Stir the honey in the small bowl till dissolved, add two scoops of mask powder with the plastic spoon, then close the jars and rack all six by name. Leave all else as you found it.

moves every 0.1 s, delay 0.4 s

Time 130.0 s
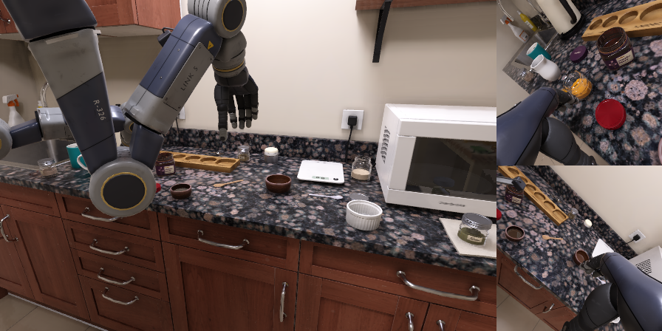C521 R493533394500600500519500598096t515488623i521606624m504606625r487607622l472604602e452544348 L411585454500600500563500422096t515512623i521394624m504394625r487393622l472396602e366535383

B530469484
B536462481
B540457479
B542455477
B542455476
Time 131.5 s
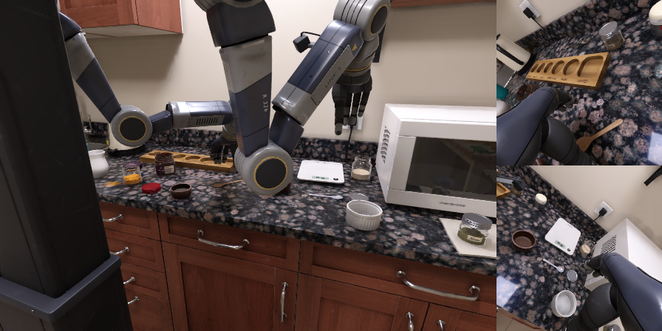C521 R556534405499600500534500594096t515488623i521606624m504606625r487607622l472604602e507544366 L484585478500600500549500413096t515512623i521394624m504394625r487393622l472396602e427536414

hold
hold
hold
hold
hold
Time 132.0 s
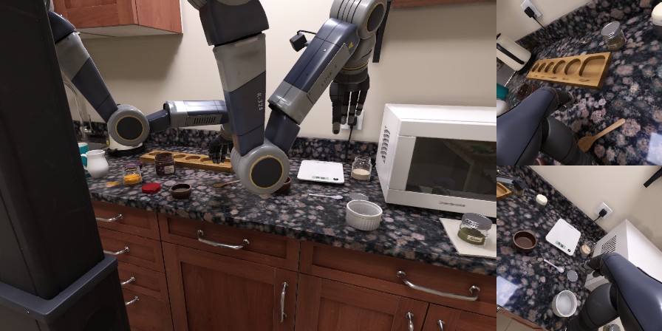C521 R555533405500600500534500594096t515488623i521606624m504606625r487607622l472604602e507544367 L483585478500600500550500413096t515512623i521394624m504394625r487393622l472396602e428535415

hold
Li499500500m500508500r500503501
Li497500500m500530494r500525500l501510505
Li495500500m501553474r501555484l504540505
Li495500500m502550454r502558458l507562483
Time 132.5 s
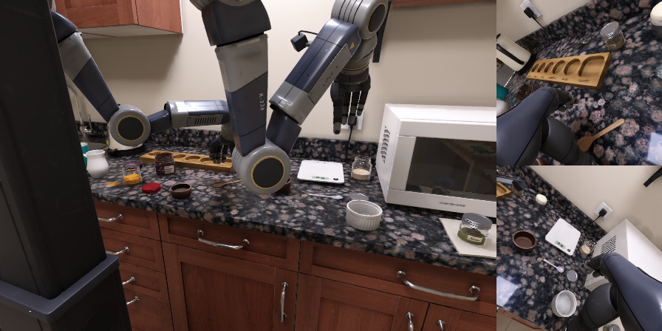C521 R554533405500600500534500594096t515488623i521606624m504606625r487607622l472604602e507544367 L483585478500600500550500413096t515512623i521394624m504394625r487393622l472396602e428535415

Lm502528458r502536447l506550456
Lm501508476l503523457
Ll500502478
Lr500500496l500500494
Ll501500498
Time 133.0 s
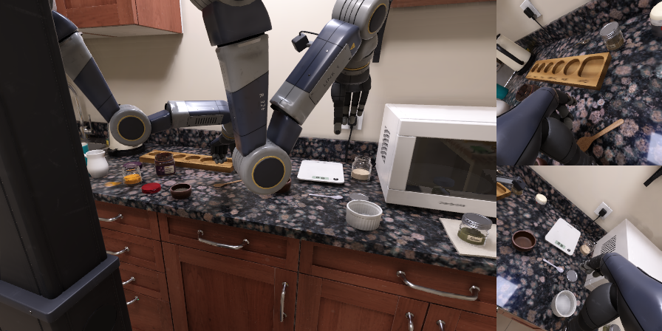C521 R555533405500600500534500594096t515488623i521606624m504606625r487607622l472604602e507544367 L483585478500600500550500413072t515512623i515395624m506455582r489459582l478459586e428535415

Ll501500498
Rm500498500 Ll501500498
Ri498500500m500481499r500489501l500498501
Ri496500500m500456485r500458494l502476507 Ll500500499
Ri495500500m502446462r502437467l506446496
Rm502460457r503451448l507440468 Ll500499499
Ri498500500m502483470l505463455
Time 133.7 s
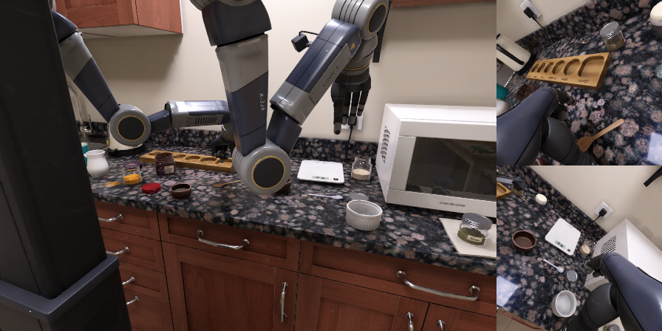C521 R555533405500600500534500594096t515488623i521606624m504604625r487606622l472604602e507544367 L483585478500600500550500413072t515512623i515395624m506456575r490460566l479462561e428535415

Rl501490465 Ll500499499
Rm500499494l500500486
Rm500500495r500500495l500501495
Rl501501497
Rl501500498 L498503499t500495502i500511502
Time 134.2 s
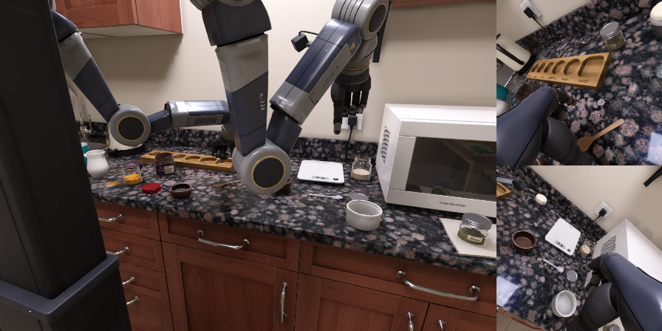C521 R555533405500600500534500594071t515488623i516604624m506544581r490540574l479538576e507544367 L483585478500600500550500413072t515512623i515395624m506456575r490460566l479461560e428535415

Rl500500499 L497513498t500488501i500517498
L495522498i500515496
L495524498t500489499i500513487
L495520499500500500500t500490494i501512485
L497511499t500488487i501511489
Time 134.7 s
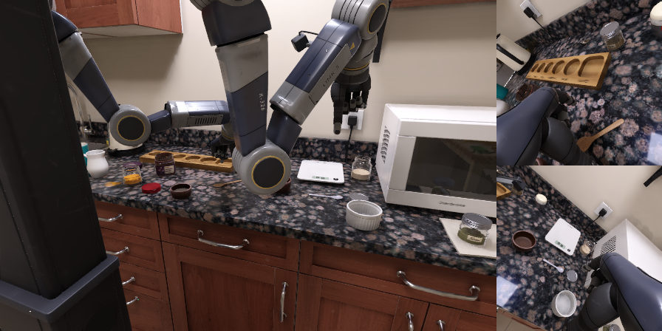C521 R555533405500600500534500594072t515488623i515606624m506543574r490540566l479539560e507544367 L483586478500600500550500413065t515509624i515402625m506456575r490460566l478461560e427535415

Lt500489484i501510495
Lt501489488i501509499
Lt501489494i501505500
Lt501490498i500505500
Li500501500
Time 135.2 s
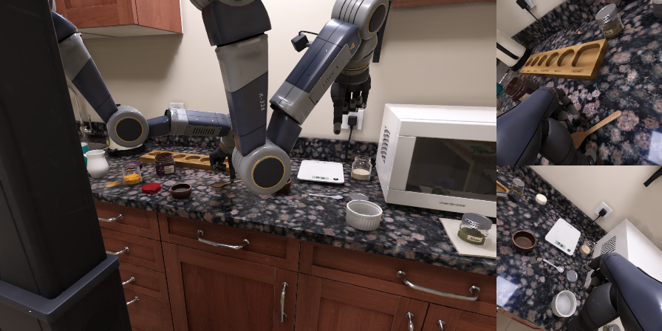C521 R555533405500600500534500594072t515488623i515606624m506543574r490540566l479539560e507544367 L482596477500600500550500413033t516489615i516425608m506456575r490460566l478461560e427536414

L498499499t500498499i501506498m500500498r500500499l501500499
Lt500502500i500502500m500501500r501500500l501500500
L498499499t500498500
Lm500500501
Li500501500
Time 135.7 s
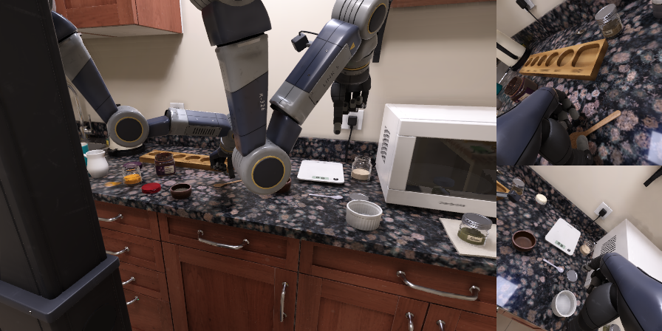C521 R555533405500600500534500594072t515488623i515606624m506543574r490540566l479539560e507544367 L482596477500600500550500413015t517474606i517433608m506456574r490460566l478461560e426536414

Lt501500500i500500499
L500504501t501499500i500500499r499500500
L502511502i500499500
L502514502i500500501
L501513501500501500500
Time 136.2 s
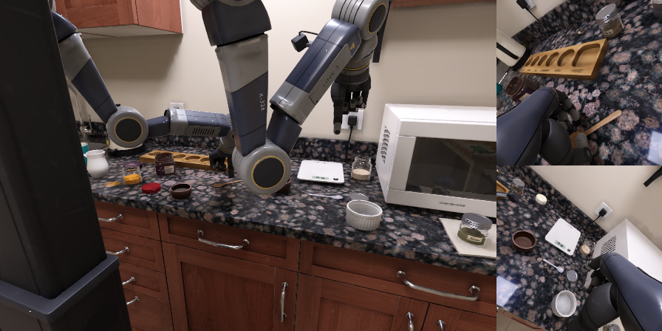C521 R555533405500600500534500594072t515488623i515606624m506543574r490540566l479539560e507544367 L481596477500600500550500413011t517472606i517435608m506457574r491460566l479461560e426536414

L500510500
L500507500
L500507500
L499507499
L498504499
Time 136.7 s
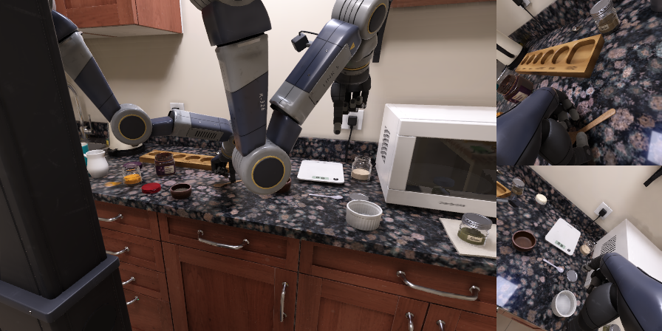C521 R555533405500600500534500594072t515488623i515606624m506543574r490540566l479539560e507544367 L483602478500600500549500413011t518471606i518435608m506457574r490460566l479461560e429534416

hold
hold
Lt500495500i501505500
hold
Li500505500
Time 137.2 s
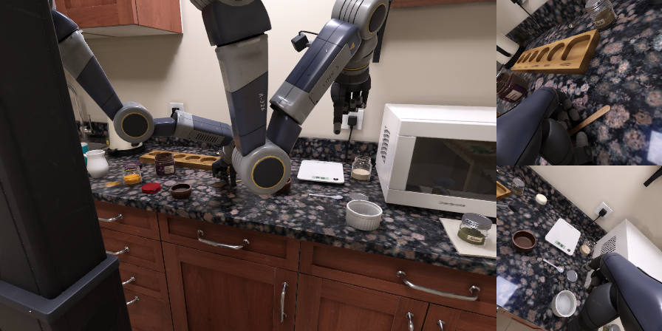C521 R555533405500600500534500594072t515488623i515606624m506543574r490540566l479539560e507544367 L483605478500600500549500413011t518471606i518435608m506457574r490460566l479461560e430534416

L499500499i500505500
Lt500499500i500505500
Lt500498500i501505500
Lt500497500i501505500
Lt500497500i501505500
Lt500500499i500501499
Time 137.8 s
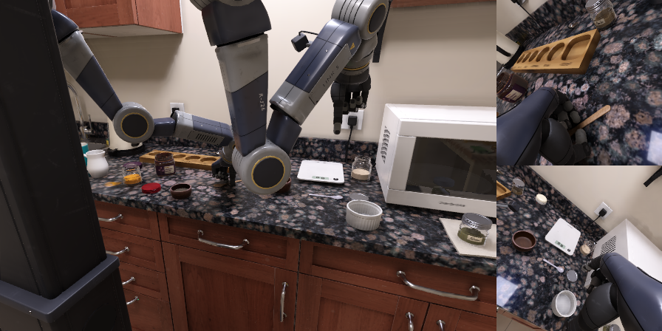C521 R555533405500600500534500594072t515488623i515606624m506543574r490540566l479539560e507544367 L483605478500600500549500413002t518466606i518442608m506457574r490460566l479461560e430534416

Lt500498498i500502498m500500497r500500498l500500498
Lr500500497
Lt500497499i500503499m500500497l500500497
Lm500500497r500500497
R497500502500502501500t500505501i500495501 L498499500m500500497r500500497l501500498
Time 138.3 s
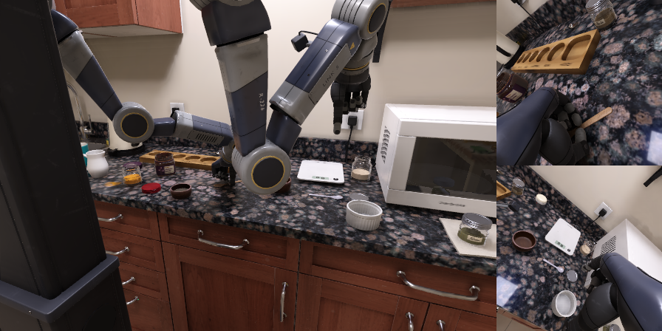C521 R555533405500600500534500594072t515488623i515606624m506543574r490540566l479539560e507544367 L483605478500600500549500413000t518465606i519445607m506457574r490460566l479461559e430534416

R491505511498507504500t500512501i500489501 L498496500m500500497l501499498
R484510521497513507500t500512501i500488501 L497492500
R477514530495519510500t500513500i500487500 L498489500m500499498r500499498l500499498
R472517535494524513500t500512500i500487500 L498486500500500499500
R471519538494526513500t500513500i500487500 L499479501500503498500
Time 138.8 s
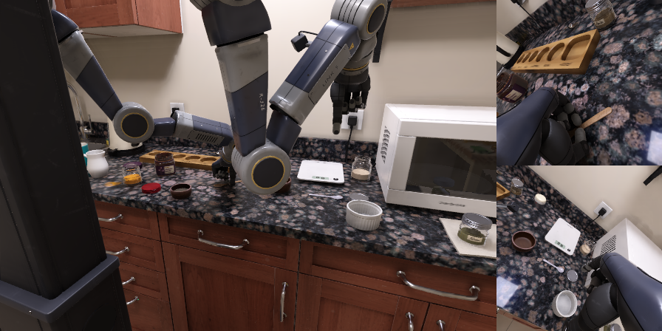C521 R553535407497600499538502592062t515494624i515599625m506543574r490540566l479539560e507544367 L483605478500600500549500413000t517465606i519445608m506456568r490460561l479460555e429534416

R472520538495526513500t500513500i500487500 L498477502500507496500
R471520537495526514500t500511500i500488500 L497483504500512493500
R470520537494526514500t500509500i500488500 L497490506500515491500
R470519537494526514500t500508500i500491500 L496493506500516490500
R470518537495526514500t500509500i500496500 L496494506500517490500
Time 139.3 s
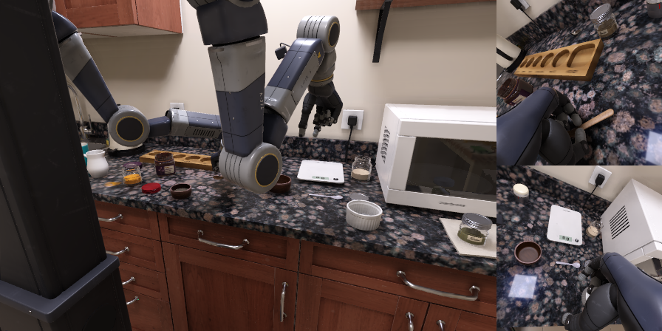C521 R539544426472596495570524567032t515514624i515578625m506543574r490540566l479539560e503544368 L483596479503600500544498410000t517465606i519446608m506455567r490459559l479459554e425537414

R471518536495526514500t500501500i500498500 L496494506500517490500
R472518536494526514500t501510498i501487497m500500499r500501498l500500499 L497494506500516490500
R472518536494526514500t500503500i500498500m500500501r500501500l501500500 L497494507500516490500
R472518535495526514500t501511498i501492498m500500499r500500499l500500499 L496494507500517490500
R470518535495526514500t499498501i499506502m500501500 L496494507500517490500
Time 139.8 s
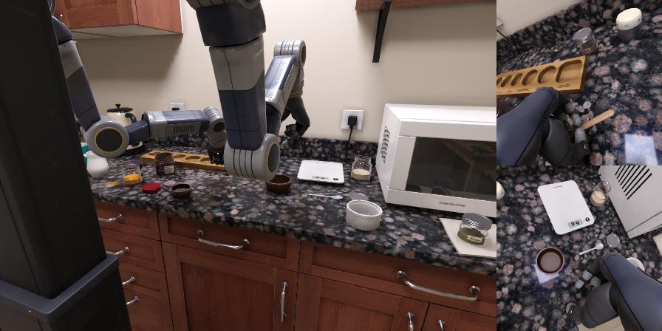C521 R522555447447585504583550525013t515526625i516567625m506543574r490540566l479539560e504543378 L482592482520598496514493401000t517465606i519446608m506455567r490459559l479459554e412542410

R469519534494526514500i499504501m500500501r500500501l500500501 L496494506500516490500
R469519533494526513500m500500501l500500501 L496493506500516490500
R472517530495524512500 L496493506499517490500
R478514524496519510500 L497494506499517490500
R485509517498513507500 L498494506500517490500
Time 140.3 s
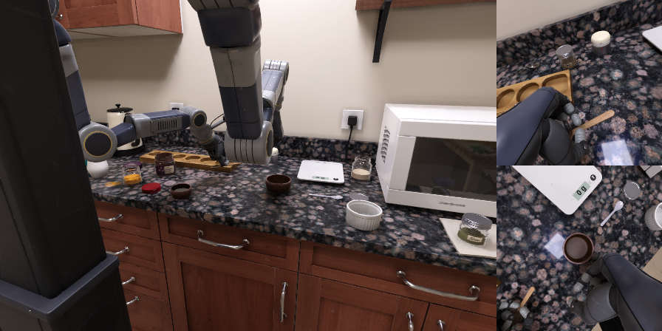C521 R508564466434572522570570484005t516532624i516562625m506544573r490540565l478539559e503539388 L481589486534593488485492401000t517465606i519446608m506455567r490459559l479459554e406544408

R493504508499506503500 L499495505500516491500
R498500501500502501500 L499495504500512492500
L499496502500507495500
hold
hold
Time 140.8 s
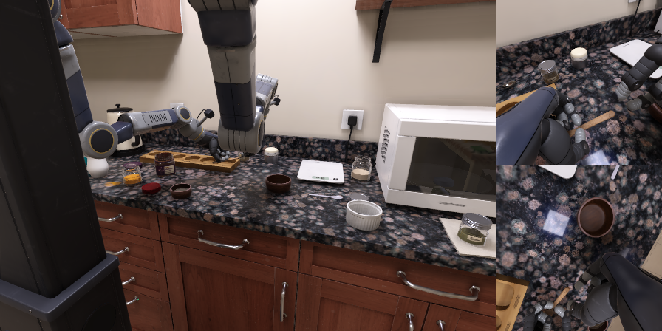C521 R495572480432562540546578457010t515529625i515564625m506543574r490541566l478539560e498535397 L480585489545585473452498412000t517465606i519446608m506455567r490459559l479459554e405543413

hold
hold
hold
R501499499 L501500498
hold
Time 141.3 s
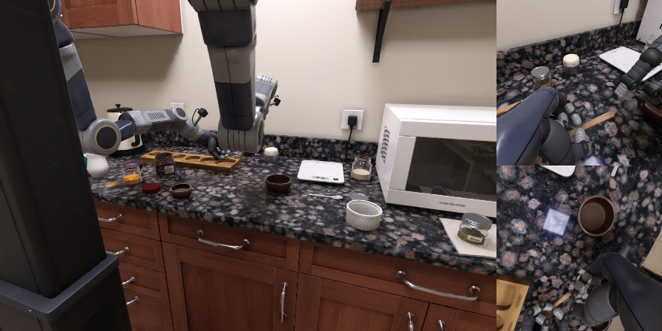C521 R495571480432562540546578457010t515529625i515564625m506543574r490541566l478539560e498535397 L480584490547583470447500415000t517465606i519446608m506455567r490459559l479459554e405542415

hold
hold
R498505498505500504500
R498510498509500509500
R497512498511500511500
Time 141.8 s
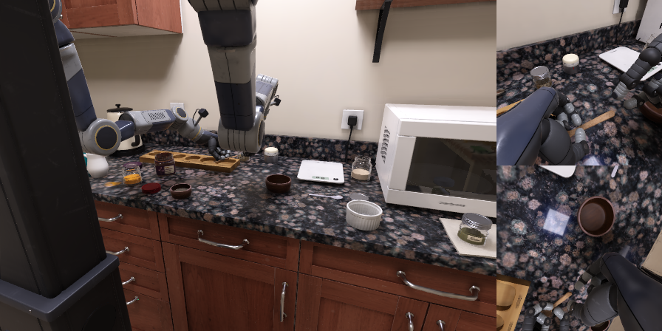C521 R496571480432562540546578457010t515529625i515564625m506543574r490541566l478539560e498535397 L480585490547583470447500415000t517465606i519446608m506455567r490459559l479459554e405542414

R496511498511500511500 L500499499
R494509499507500508500
R493507502504501504500
R491505504
R491503504
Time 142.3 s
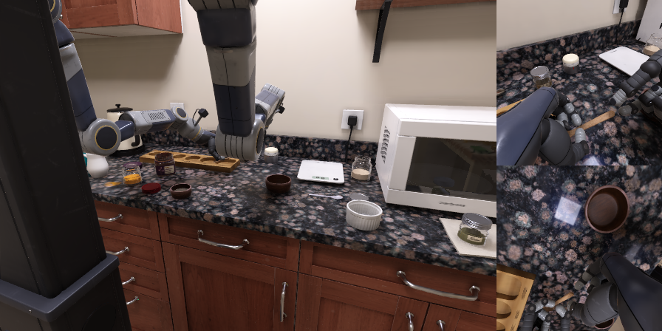C521 R494576480424545548533589469010t515529625i515564625m506544574r490541566l478539560e498539390 L480585490547583470447500415000t517465606i519446608m506455567r490459559l479459554e405542414

R494501503
R498500500
hold
hold
Rt500506500i500496500
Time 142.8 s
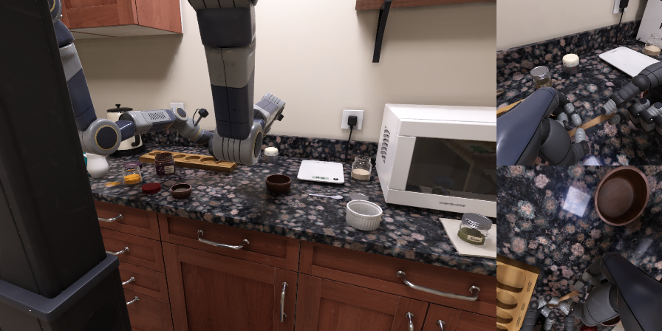C521 R490578482423540550530591472010t515529625i515564625m506544574r490541566l478539560e497539389 L480585490547583470447500415000t517465606i519446608m506455567r490459559l479459554e405542415

Ri500495500
Rt500506500i500495500
Rt500506500i501495500
Rt500505500i501495500
Rt500505500i501495500
Rt500506500i500495500
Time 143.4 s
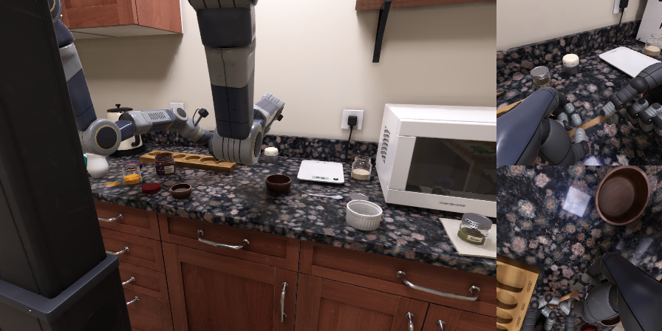C521 R490578482423540550530591472003t515534625i516560626m506543574r490541566l478539560e497539389 L480585490547583470447500415000t517465606i519446608m506455567r490459559l479459554e405542415

Rt500503499i500497499
Rt501507497i501493497m500500498r500500498l501500498
Rt502510496i502489495m500500497r500500497
Rt502512496i502493497m500500497l501500497
Ri501493496m500500497r500500497
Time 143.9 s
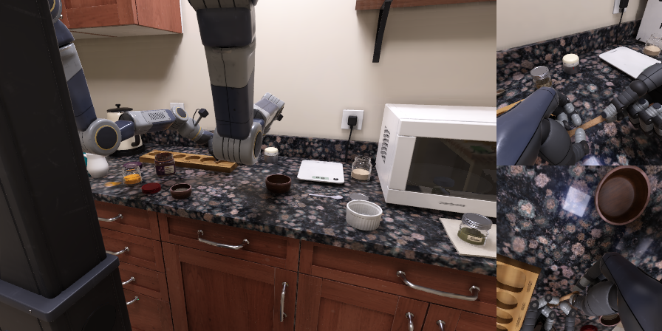C521 R490578482423540550530591472000t515540625i516556627m506543574r490541566l478539560e497539389 L480585490547583470447500415000t517465606i519446608m506455567r490459559l479459554e405542415

Rm500500497r500500497l501500497
Rt501509497i501491496m500500497r500500497
hold
Rm500500497r500500497l500500498 Lt501497499r500499500
Lt500499500i500501500
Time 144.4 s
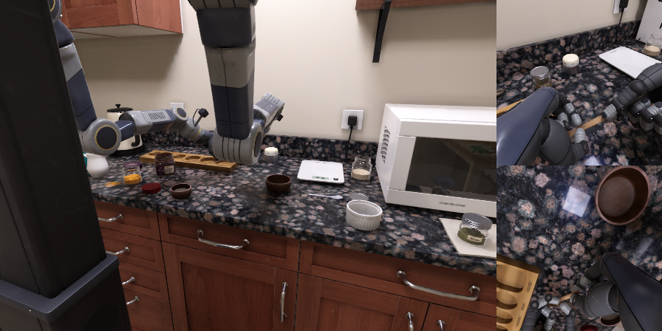C521 R490578482423540550530591472000t515540624i516555625m506544570r490540562l479539556e497539389 L480585490547583470447500415000t517465606i519446608m506455567r490459559l479459554e405542415

Rm500500497r499501497l500501498 Lt500501500i500499500r500501500
Lt500502500i500498500r500501500
Rm500501497l500501499 Lt500504500i500496500
Lt499509500i498488500m500500502r500500502l500500502
Rr500501499l500501499 Lt499513501i498484500m500499503r500500504l500501504
Lt499509501m500500505
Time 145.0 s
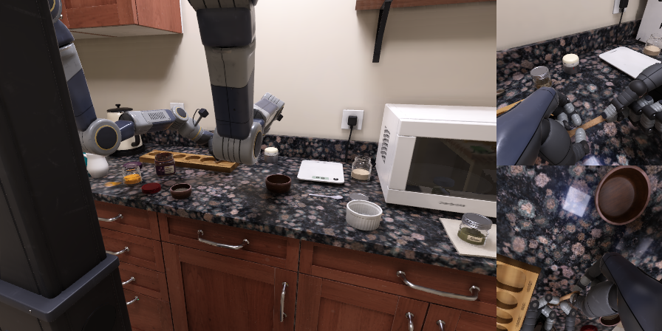C521 R490578482423540550530591472000t515540624i516555625m506544565r490541558l479540553e497539389 L480585490547583470447500415000t518465606i519445608m506455567r490459559l479459554e405542415

Lt500505500m500501505r500499503l501501503
Rr500501499 Lt500501499m500501504r500500502l500500502
L499498499r500500502
L496493501l500500501
L493488504r500500501
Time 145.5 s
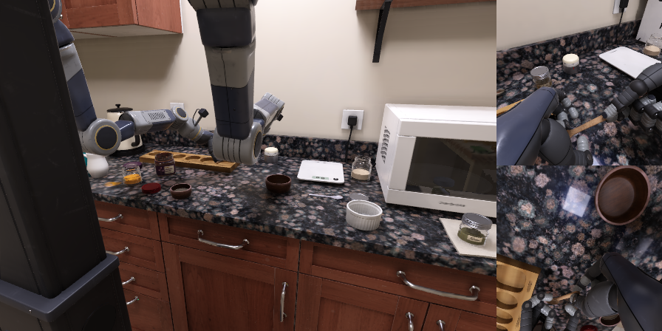C521 R490578482423540550530591472000t515540624i516555625m506545563r490542557l478541551e497539389 L480585490547583470447500415021t516478607i517428608m506455571r490460563l478460557e405542415

L491484505
L490483505
L491484505
L493487503
L496492501
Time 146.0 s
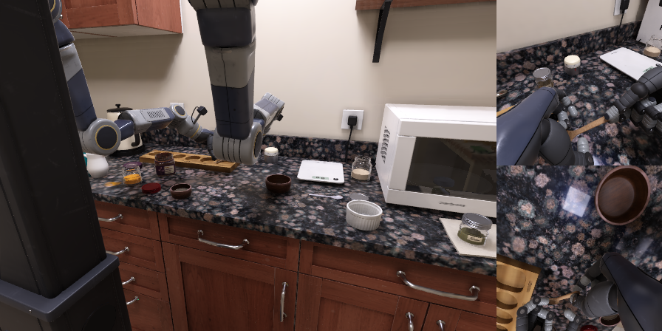C521 R490578482423540550530591472000t515540624i516555625m506545563r490542556l478541551e497539389 L478581491547583470447500415022t517479606i517428608m506456574r490459565l478461559e405542415

hold
hold
hold
R492497491498497496500 L492495493
R483494482496493492500 L484489486
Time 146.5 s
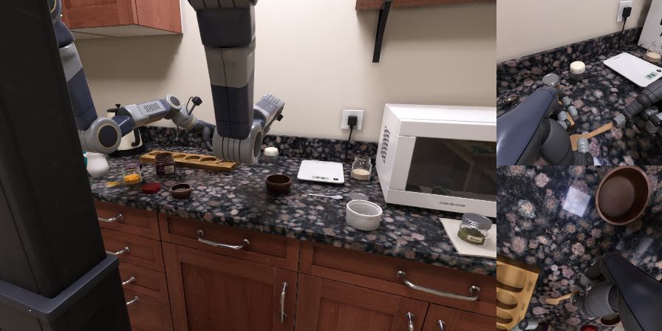C521 R490578482423540550530591472000t515540624i516555625m506545563r490542556l478541551e497539389 L475575493547583470447500415022t517479606i517428608m506456574r490459566l478461559e405542416

R474490473495491488500 L476485480
R468488466494489485500 L473483478
R464488462492487483500 L477485481
R462489462491486483500 L483489487500500500500
R463489464492487483500 L492494493
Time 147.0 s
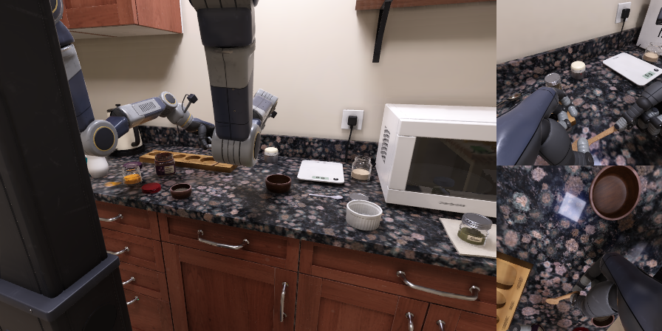C521 R484576475424551541542586471000t515540624i516555625m506545563r490542556l478541551e495541386 L469571489547583471447500415022t517479606i517428608m506456574r490459566l478461559e402544411

R466489467493488484500 L498498498
R473491473494490488500
R481494480495493492500 L500500499
R490497489497496496500
hold
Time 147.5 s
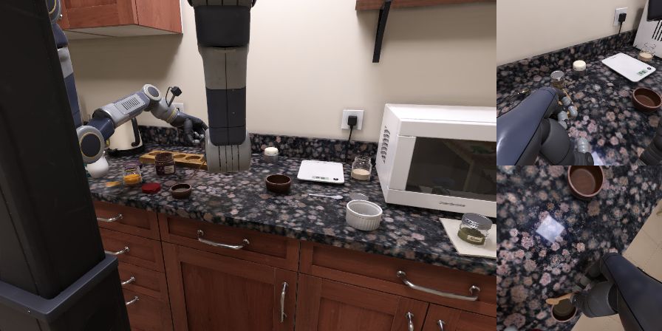C521 R465571454438577516573563474000t515540624i516555625m506545563r490542556l478541551e491542382 L461566483547583471447500415022t517479606i517428608m506456574r490459566l478461559e399545405

R500500499500500500500
hold
R500501499500499501500
R502507500503496504500 L500499499
R504514502505494506500
R504517501505495505500
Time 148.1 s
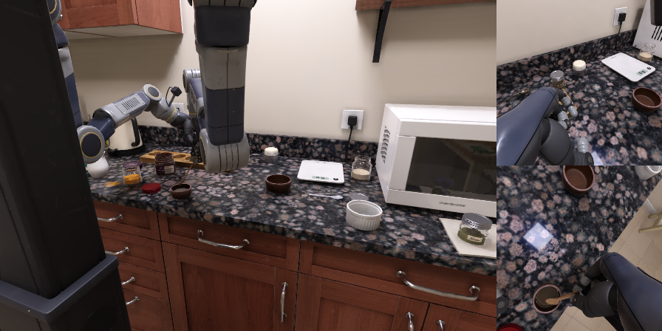C521 R460570449444582508579556476000t515540624i516555625m506545563r490542556l478541551e490542383 L461567483547583471447500415022t517479606i517428608m506456574r490459566l478461559e399545405

R503517500503497503500
R502516500
R500514499
R497508496
R495503493
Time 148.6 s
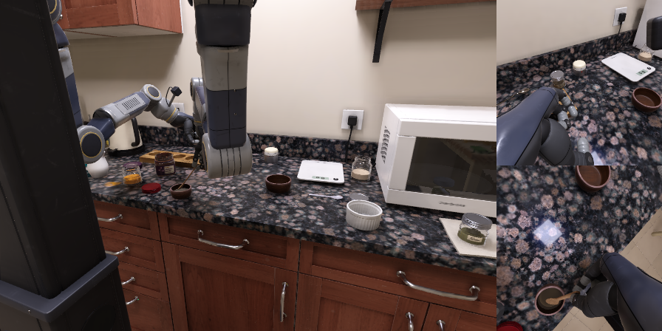C521 R461577450437577508576563486000t515540624i516555625m506545563r490542556l478541551e492543377 L462566483547583471447500415022t517479606i517428608m506456574r490459566l478461559e399545405

R500500494
R506499497
R509499502
R508500507
R503499509
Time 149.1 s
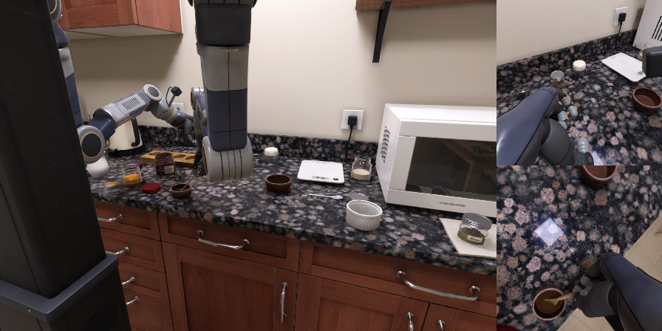C521 R460581449437577508576563486000t515540624i516555625m506545563r490542556l478541551e492544375 L461567483547583471447500415022t517479606i517428608m506456574r490459566l478461559e399545405

R498499508
R493499505
R490499501
R490499495
R493499491
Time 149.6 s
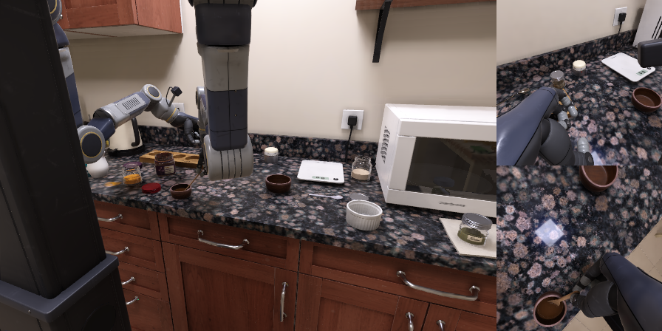C521 R463581452437577508576563486000t515540624i516555625m506545563r490542556l478541551e492543378 L462567483547583471447500415022t517479606i517428608m506456574r490459566l478461559e399545405

R498500489
R502500489
R505499492
R508499496
R509499501
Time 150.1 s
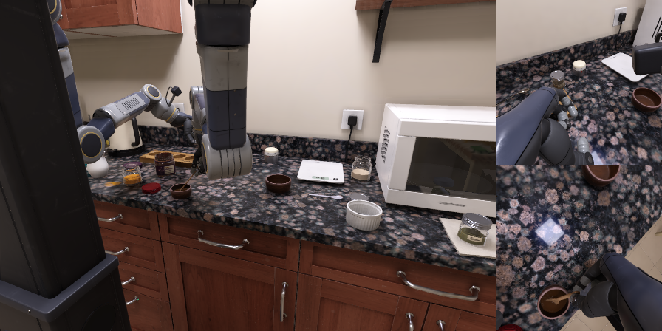C521 R459581450437577509576563486000t515540624i516555625m506545563r490542556l478541551e491544377 L461567483547583471447500415022t517479606i517428608m506456574r490459566l478461559e399545405

R508500505
R503500508
R497499509
R493499506
R491500502
